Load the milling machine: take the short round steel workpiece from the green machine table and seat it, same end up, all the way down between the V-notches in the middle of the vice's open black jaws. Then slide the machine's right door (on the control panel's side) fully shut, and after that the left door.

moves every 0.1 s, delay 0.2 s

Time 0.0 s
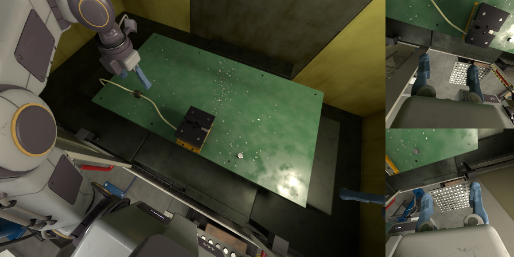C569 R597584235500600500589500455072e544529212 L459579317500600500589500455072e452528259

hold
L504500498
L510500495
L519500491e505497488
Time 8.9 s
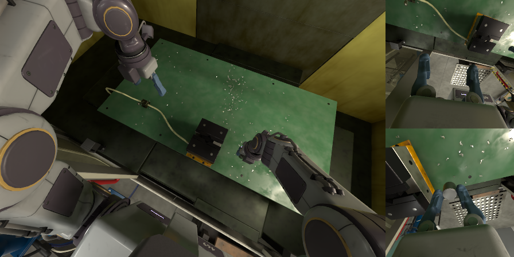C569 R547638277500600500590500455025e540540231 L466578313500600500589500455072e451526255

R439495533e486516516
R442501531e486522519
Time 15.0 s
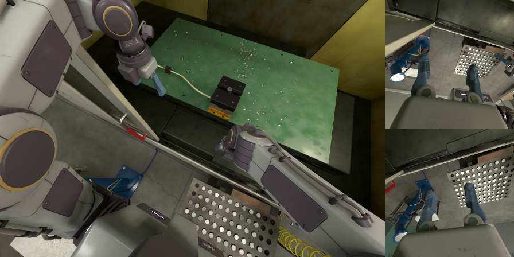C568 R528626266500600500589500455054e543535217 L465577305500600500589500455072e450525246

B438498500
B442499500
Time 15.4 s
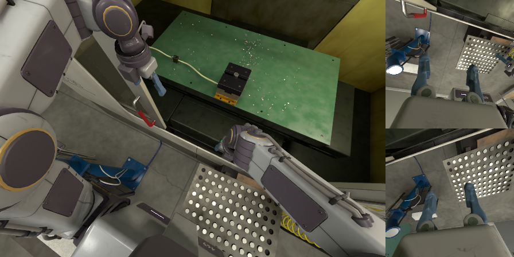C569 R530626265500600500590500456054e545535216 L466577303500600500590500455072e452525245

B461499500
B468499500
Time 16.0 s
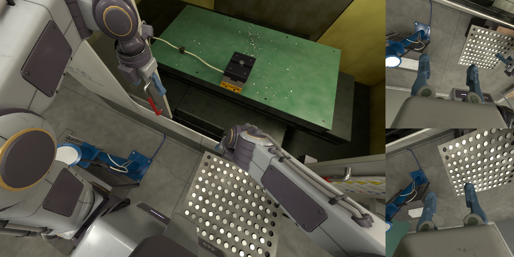C568 R530625278500600500590500456054e546534229 L467576316500600500590500455072e452524257

hold
hold
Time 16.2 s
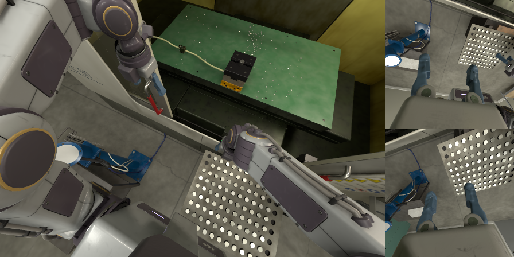C569 R533626274500600500589500455054e548535225 L469577313500600500589500454072e455525255

hold
hold
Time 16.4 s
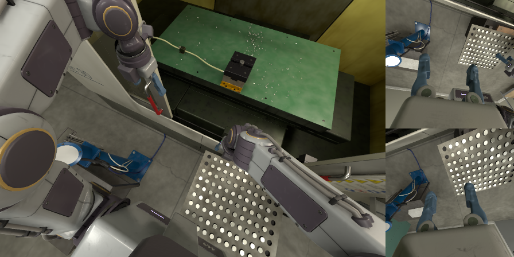C569 R533626274500600500589500455054e548535225 L469577313500600500589500454072e455525254

Le496498497
Le493496494
Le491495492
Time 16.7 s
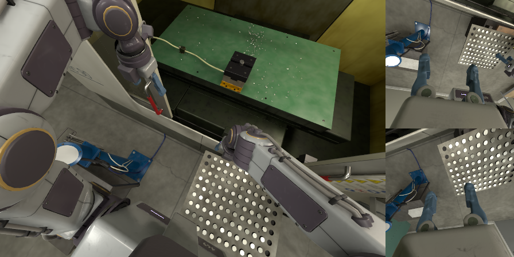C569 R533626274500600500589500455054e548535225 L469577313500600500589500454072e454525254

R506502498501501499500 L498505502502499499482
R517506496504502497500 L494515507505498499500
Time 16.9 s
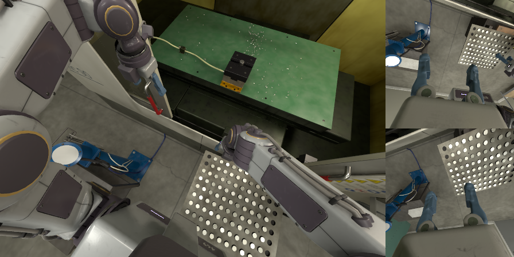C569 R533626274500600500589500455054e548535225 L469577313500600500589500454072e453524253

R532511492507503494500 L489529513510497497500
R547516488511504491500 L484542519514496496500e531508491
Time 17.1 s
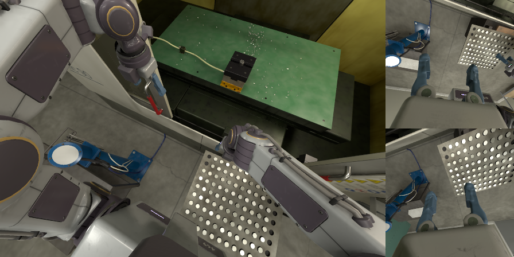C569 R534627274501600501589500454054e548535224 L469579313501600501589500455068e454524252

R558519485513505489500 L480551524518494495500e525508494
R564521483514506488500 L476556527520493495500e515506501
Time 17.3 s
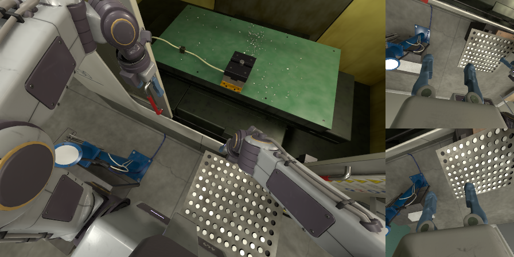C569 R541629272505600506588498452054e550534223 L467585316503600508590500457054e459525251

R566522482515506488500 L474558528521493495500e510507509
R567522481515506488500 L473559528522493496500e508509519
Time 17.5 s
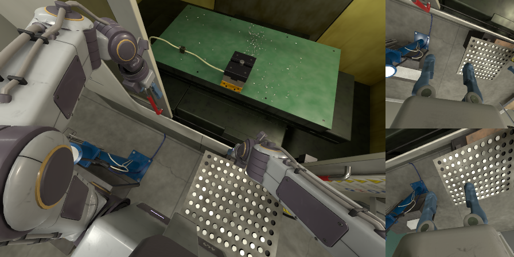C569 R551632270512598513586497449054e554534221 L464594321506598518592501461054e461526251

R567522481515506487500 L473559527522493496500e506513528
R567522481515507487500 L474558527522493496500
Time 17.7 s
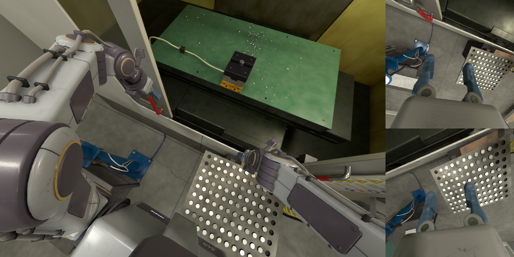C569 R562636267518596521584496446054e558534220 L459604325508595529593503464054e462527253

R567522482515507487500 L474558527521493495500
R568522481515507487500 L474558527521493495500
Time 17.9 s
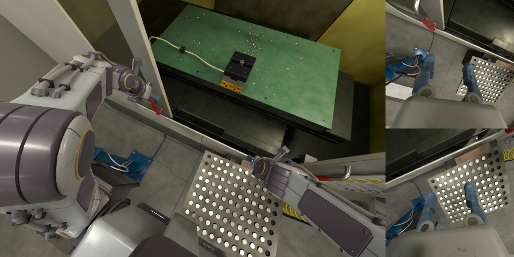C569 R573640264526592528582495443054e563536219 L455613330510591540595504468054e463530259

R568522481515506487500 L474559527521493494500
R568522481516506487500 L474559527522493494500
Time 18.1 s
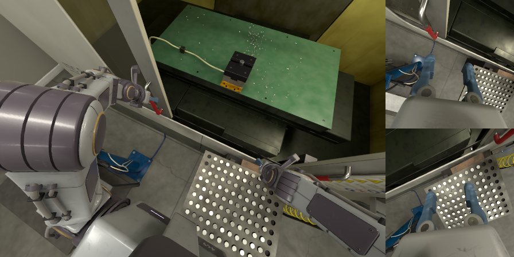C569 R584643261533588535579494439054e568539218 L451623335511586550596505472054e462534267

R568522481516506487500 L474559527522493494500
R568521480516507487500 L474559526522492494500
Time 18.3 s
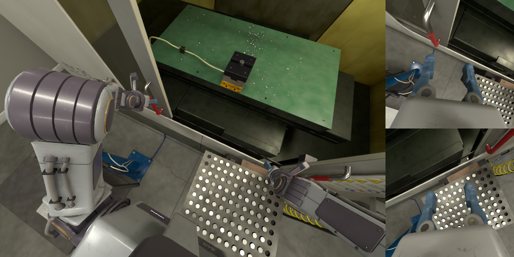C569 R597648257542580542576494436054e575544217 L446635340512577563597504477054e459540276

R569521479515507487500 L474558525521492494500
R569521479515507486500 L474557525520493494500
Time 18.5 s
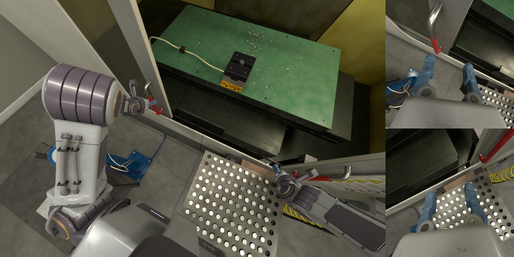C569 R605651255547575546574495433054e583549214 L443642344511571569598504480054e456548286

R569521479515507486500 L477551522518494495500
R569521478515507486500 L481542518515495496500
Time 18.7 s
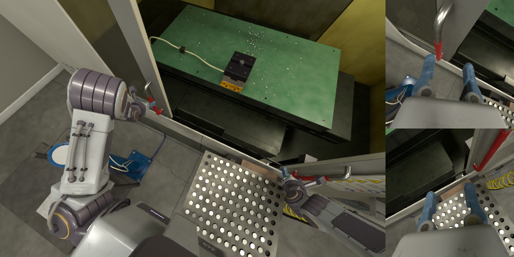C569 R616654252554568550571496430054e589555211 L439651348511563577599502484054e452559293

R568520479515507487500 L486529512511496497500
R566519479515506487500
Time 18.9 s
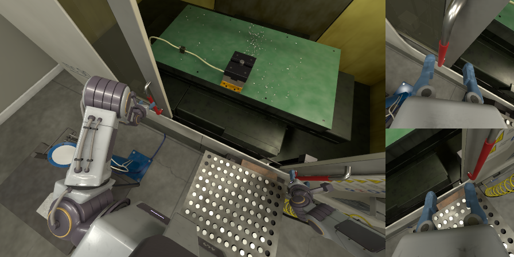C569 R627658249560559553568496427054e593563209 L436659352510555583599501487054e449569297

R558517482514505488500
R547514485511504490500
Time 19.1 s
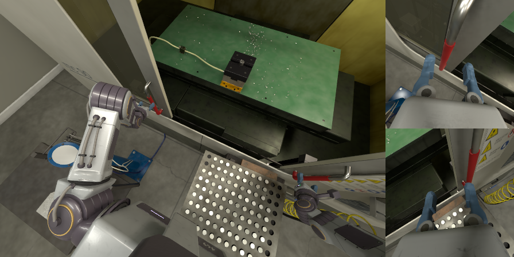C569 R638661246567551555565498424054e596571208 L434662353509551586599501489054e447574298

R533509489508502493500
R518505494
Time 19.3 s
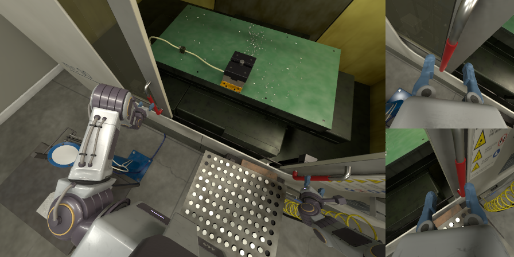C569 R647664243571542556563499422054e598579207 L434663353509550586599500489054e446574299

hold
hold
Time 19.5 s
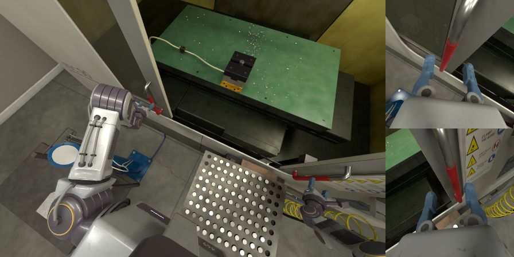C569 R651665241572539557562500422054e598583206 L434663353509550586599500489054e446574299

hold
hold
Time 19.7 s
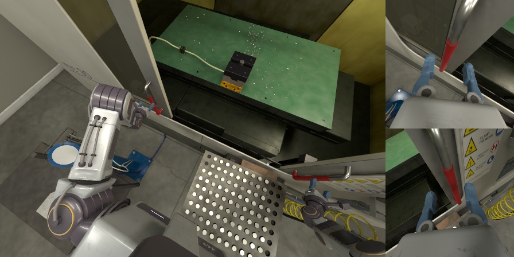C569 R651665241573538557562500422054e598584206 L434663353509550586599500489054e446574299

hold
hold
R501501501
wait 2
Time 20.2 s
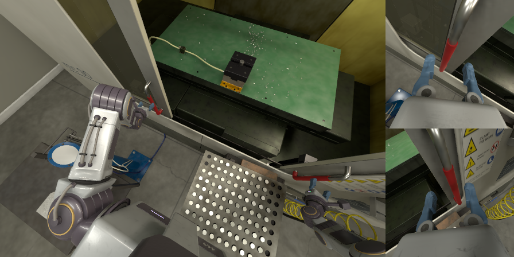C569 R652665241573538557562500422054e598584206 L434663353509550586599500489054e446574299

hold
R508504506
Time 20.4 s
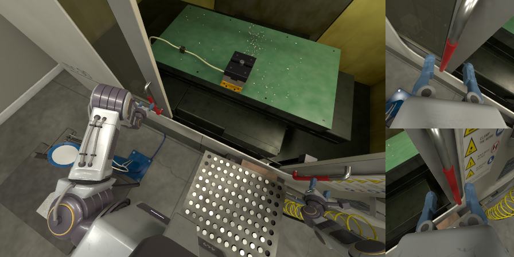C569 R652665242573538557562500422054e598584206 L434663353509550586599500489054e446574299

R517508512
R525512518
R529513521500501500500
